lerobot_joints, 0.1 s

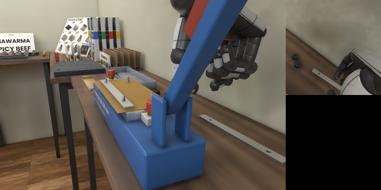R joints 26 12 84 5 62 -53, 662 -202 86, -1 1 -100, 100 3 -1, 15, tips 24 41 155, 24 93 156, 9 62 105, -14 57 94, -30 56 84. Torso joints 204. Base. Camera 411 -507 205, 37 88 -31, 92 -39 0
{"j1.pos": 26.1, "j2.pos": 12.0, "j3.pos": 84.0, "j4.pos": 4.6, "j5.pos": 61.8, "j6.pos": -52.6, "grip.pos": 11, "thumb_x.pos": 24.5, "thumb_y.pos": 41.0, "thumb_z.pos": 155.0, "index_x.pos": 24.3, "index_y.pos": 92.8, "index_z.pos": 156.4, "middle_x.pos": 9.1, "middle_y.pos": 61.8, "middle_z.pos": 105.4, "ring_x.pos": -14.1, "ring_y.pos": 57.3, "ring_z.pos": 94.0, "little_x.pos": -30.3, "little_y.pos": 55.7, "little_z.pos": 84.3, "t1.pos": 204.0, "forward.pos": 0.0, "left.pos": 0.0, "turn_left.pos": 0.0}

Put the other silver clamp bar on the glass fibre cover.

{"j1.pos": 26.3, "j2.pos": 15.5, "j3.pos": 83.0, "j4.pos": 6.3, "j5.pos": 58.3, "j6.pos": -53.2, "grip.pos": 11, "thumb_x.pos": 24.6, "thumb_y.pos": 41.0, "thumb_z.pos": 155.0, "index_x.pos": 23.9, "index_y.pos": 93.3, "index_z.pos": 156.9, "middle_x.pos": 9.1, "middle_y.pos": 62.1, "middle_z.pos": 105.4, "ring_x.pos": -14.2, "ring_y.pos": 57.4, "ring_z.pos": 94.0, "little_x.pos": -30.1, "little_y.pos": 55.7, "little_z.pos": 84.4, "t1.pos": 204.1, "forward.pos": 0.0, "left.pos": -0.1, "turn_left.pos": 0.0}
